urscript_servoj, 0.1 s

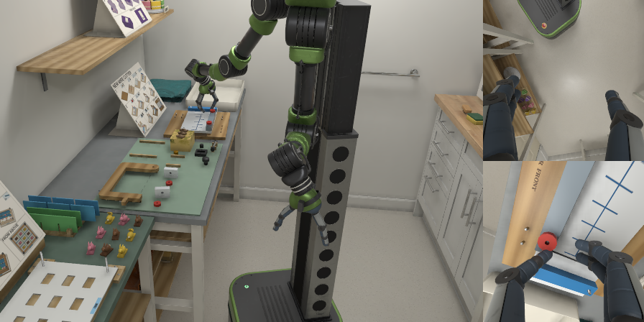R joints 64 33 47 -40 -88 -77, 266 -756 86, 0 -1 -100, 96 29 0, 35, tips 0 -26 145, 12 26 146, -12 26 147. L joints 65 -18 125 -38 -98 -113, 137 485 169, 0 -6 -100, -78 62 -3, 126, tips 0 75 145, 12 -74 147, -12 -74 147. Torso joints 816. Base. Camera 522 1501 949, -17 -87 -46, -98 18 3
servoj([1.1129, 0.5845, 0.8189, -0.6895, -1.5383, -1.3357]) # right
rq_move(185) # right
set_thumb([0.000, -0.026, 0.145]) # right
set_index([0.012, 0.026, 0.146]) # right
set_middle([-0.012, 0.026, 0.147]) # right
servoj([1.1314, -0.3079, 2.1769, -0.6577, -1.7024, -1.9662]) # left
rq_move(0) # left
set_thumb([0.000, 0.075, 0.145]) # left
set_index([0.012, -0.074, 0.147]) # left
set_middle([-0.012, -0.074, 0.147]) # left
set_torso([0.816])
set_base([0.000, 0.000, 0.0000])

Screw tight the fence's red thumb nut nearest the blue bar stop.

servoj([1.1278, 0.5080, 0.9408, -0.6909, -1.5697, -1.3778]) # right
rq_move(172) # right
set_thumb([0.000, -0.033, 0.146]) # right
servoj([1.1323, -0.3041, 2.1725, -0.6571, -1.7020, -1.9672]) # left
set_base([0.000, 0.000, -0.0005])
